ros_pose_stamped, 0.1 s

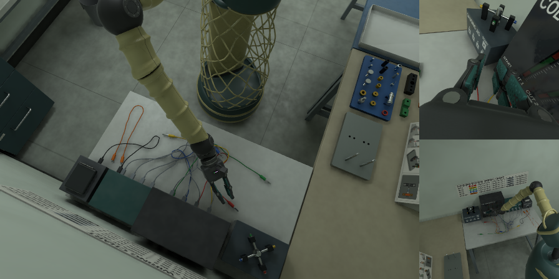R 897 -463 154, 83 12 -55, 14 -99 0, 27. Base. Camera 983 -580 1175, -30 13 -95, 34 94 2
pose: {position: {x: 0.8970, y: -0.4627, z: 0.1543}, orientation: {x: -0.879, y: -0.063, z: -0.472, w: 0.033}}
gripper: {position: 0.0270}
base: {forward: 0.0000, left: 0.0000, turn_left: 0.000}

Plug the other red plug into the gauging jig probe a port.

pose: {position: {x: 0.9090, y: -0.4534, z: 0.1317}, orientation: {x: -0.878, y: -0.101, z: -0.465, w: 0.054}}
